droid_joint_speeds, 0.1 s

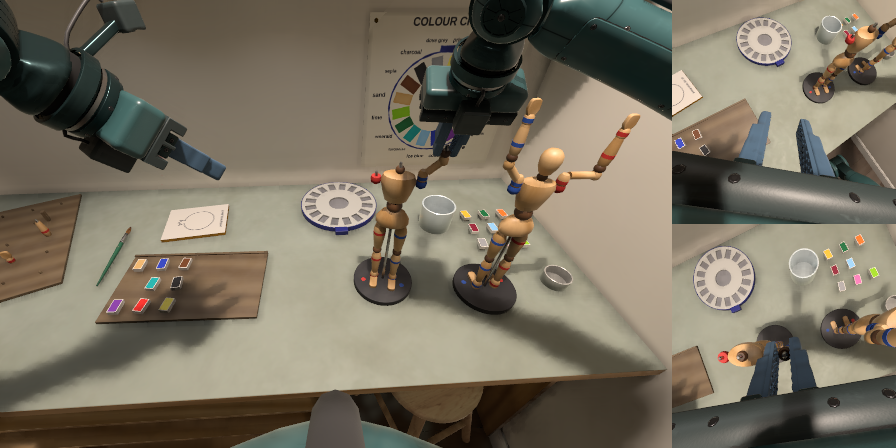R joints 98 38 -75 100 76 -99 66, 530 -168 337, 42 -5 -91, -12 -99 0, 14. L joints 77 56 -46 124 85 -85 24, 446 164 356, 49 -41 -77, -64 -77 0, 30. Torso joints 411. Base. Head 0 41. Camera 113 0 547, 75 0 -66, 0 -100 0

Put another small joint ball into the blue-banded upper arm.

[-0.03, -0.01, -0.01, -0.02, -0.03, 0.03, -0.02, 1.00, 0.00, 0.00, 0.00, 0.00, 0.00, 0.00, -0.01, 0.73, 0.000, 0.000, 0.000, 0.00, 0.00, 0.00]
